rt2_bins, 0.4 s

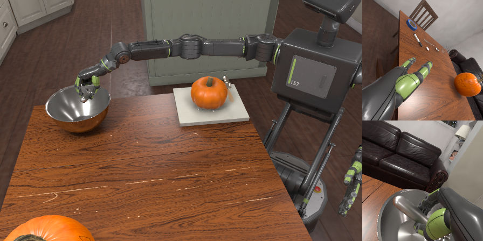R 628 -701 172, 36 -5 -93, 57 -78 26, 18, tips 15 28 124, 24 61 126, 6 61 125, -10 42 56, -22 42 51. L 491 197 176, 56 -81 -17, -75 -58 33, 49, tips 69 -88 86, 34 -146 93, 6 -157 98, -22 -146 96, -50 -124 81. Camera 1224 196 904, -62 -44 -65, -59 81 0

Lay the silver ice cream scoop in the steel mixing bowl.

0 129 127 91 128 128 128 246 128 128 128 128 128 128 128 128 128 128 128 128 128 128 128 128 128 128 128 128 128 126 128 128 128 128 128 128 128 128 128 128 128 128 128 128 128
